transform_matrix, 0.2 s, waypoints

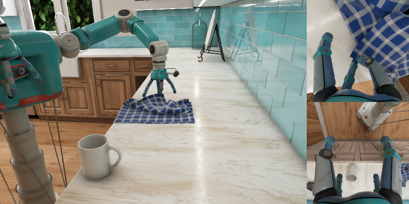R 418 1 233, 0 0 -100, 0 100 0, 126, tips 0 -73 123, 72 0 123, 0 72 123, -72 0 123. L 313 595 47, -1 0 -100, 94 -35 -1, 0, tips 0 2 123, 75 0 122, 0 -8 128, -78 0 121. Camera 1141 -23 401, -77 53 -36, 58 81 -3
right matrix: -1.000 0.000 -0.002 0.418 0.000 1.000 0.000 0.001 0.002 0.000 -1.000 0.233; gripper: 0.126; thumb: 0.000 -0.073 0.123; index: 0.072 0.000 0.123; middle: 0.000 0.072 0.123; ring: -0.072 0.000 0.123
left matrix: 0.353 0.935 -0.009 0.313 0.935 -0.353 0.004 0.595 0.001 -0.010 -1.000 0.047; gripper: 0.000; thumb: 0.000 0.002 0.123; index: 0.075 0.000 0.122; middle: 0.000 -0.008 0.128; ring: -0.078 0.000 0.121

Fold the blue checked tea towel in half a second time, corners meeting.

right matrix: -1.000 0.000 -0.001 0.419 0.000 1.000 0.000 0.001 0.001 0.000 -1.000 0.233
left matrix: 0.636 0.772 -0.003 0.294 0.772 -0.636 0.003 0.554 0.001 -0.004 -1.000 0.125; thumb: 0.000 -0.021 0.105; index: 0.076 0.000 0.122; middle: 0.000 0.037 0.094
